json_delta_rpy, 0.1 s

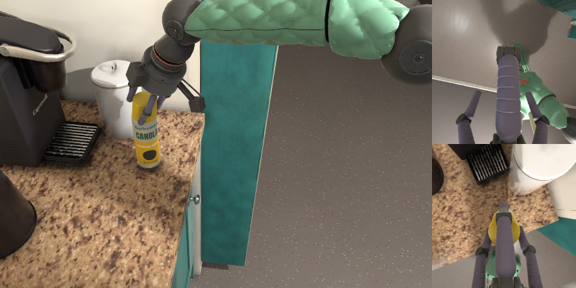R 341 -906 162, 19 -40 -90, -60 -77 22, 55. L 494 -39 294, 0 0 -100, 0 -100 0, 102. Camera 634 -316 669, -47 -56 -69, -78 62 3

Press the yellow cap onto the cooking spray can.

{"right": {"position": {"x": 0.4, "y": 0.8, "z": 0.3}, "grip": 0.40}}
